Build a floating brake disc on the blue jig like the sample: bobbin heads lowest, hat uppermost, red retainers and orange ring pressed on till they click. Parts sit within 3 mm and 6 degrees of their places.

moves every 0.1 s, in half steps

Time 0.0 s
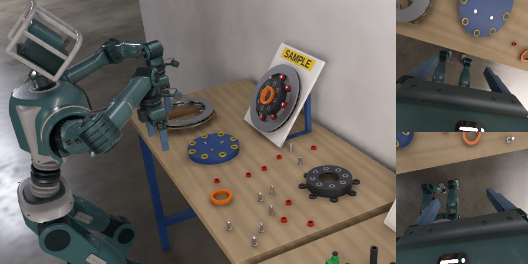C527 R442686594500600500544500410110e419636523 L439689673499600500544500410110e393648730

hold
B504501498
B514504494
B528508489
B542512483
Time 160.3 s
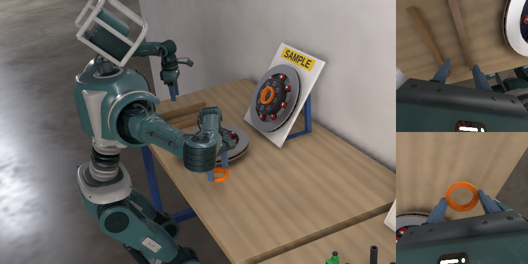C527 R484731615500600500441500419073e481666540 L444711740500600500485500401052e383664782

R492478606e595488609
R494478608e581488614
R494478608503498500500e567486615
R494476608e555484616 Le500504497
R492476609
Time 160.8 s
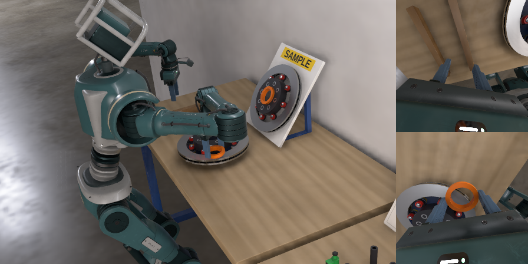C527 R482725643500600500441500419073e502662570 L444710740500600500485500401052e383664782

R494478608
R494476608
R492482606500498500500
R495490601
R496506576
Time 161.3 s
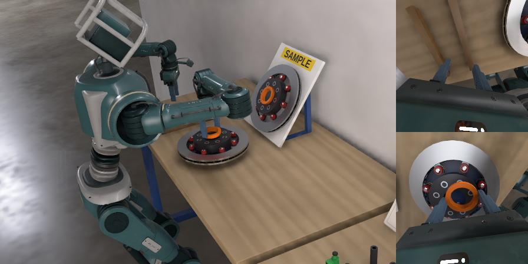C527 R480720671499600500442499419073e507660600 L444711740500600500485500401052e383665782

R498518545
R499516518
hold
hold
hold
hold
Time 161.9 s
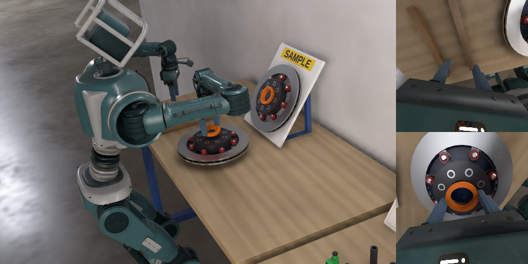C527 R480723677499600500442500418073e506662606 L444711740500600500485500401052e383665782

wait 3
R501508499
R501516499
R501522499
R501520501501500501500
R501520501e500506500
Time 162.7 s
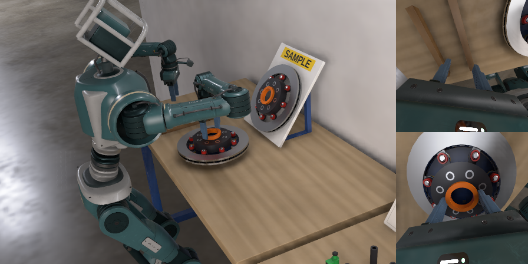C527 R480726677499600501442500418073e507664606 L444711740500600500485500401052e383665782

R500518500e500504500
R500512500e500504503
Re500502500
hold
hold
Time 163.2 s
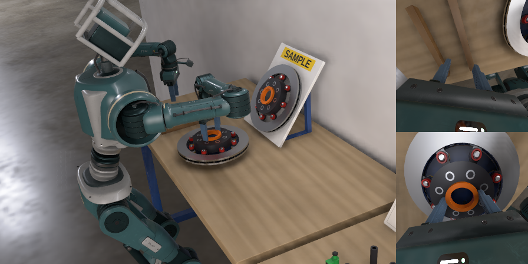C527 R480728677499600501442500418073e507664606 L444711740500600500485500401052e383665782

R501504499
R501498499
hold
hold
R500498500
hold
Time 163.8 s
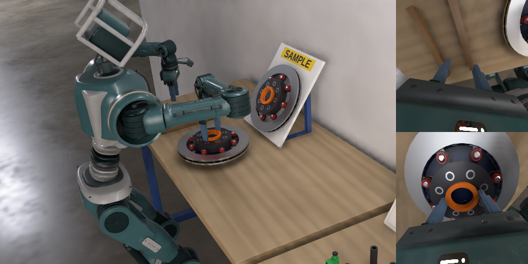C527 R480728677498600501442500419073e507664606 L444711740500600500485500401052e383665782

R500498500500500500514
R500498500500500500513
hold
hold
R500498500
R499482499
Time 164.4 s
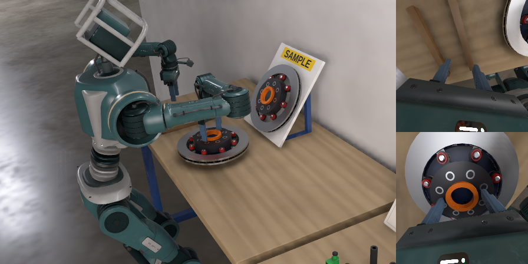C527 R480727677498600501442500419086e507664606 L444711740500600500485500401052e383665782

R498464493
R497452469
R495450439
R494458417
R493470407
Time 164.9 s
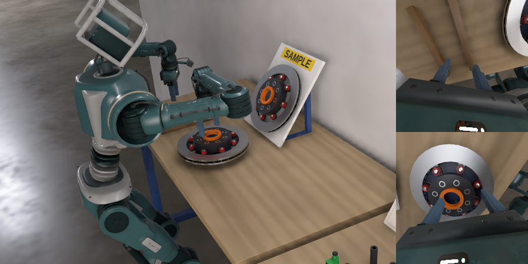C527 R479716663499600501442500419086e507658595 L444711740500600500485500401052e383665782

R493476404
R493478404
R491478405
R493480410
R494484428
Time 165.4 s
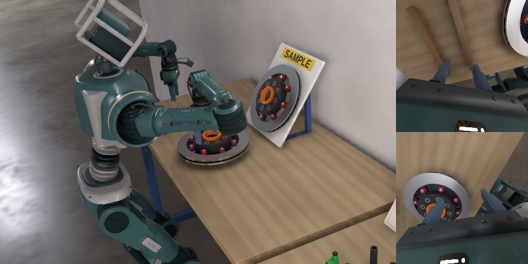C527 R477710639499600501442501419086e500657568 L444711740500600500485500401052e383665782

R496490452
R498496476
hold
hold
hold
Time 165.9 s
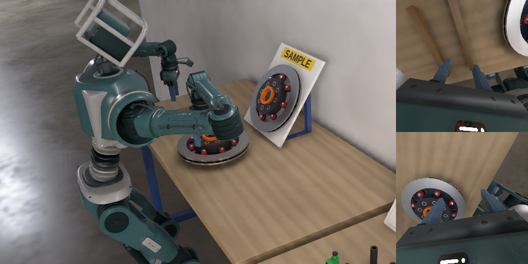C527 R477709635499600501442500419086e497657561 L444711740500600500485500401052e383665782

hold
hold
hold
hold
hold
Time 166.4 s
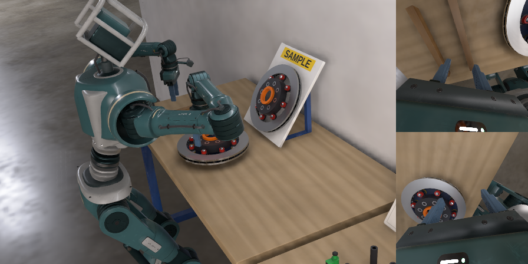C527 R477709635499600500442500419086e497657562 L444711740500600500485500401052e383665782

done
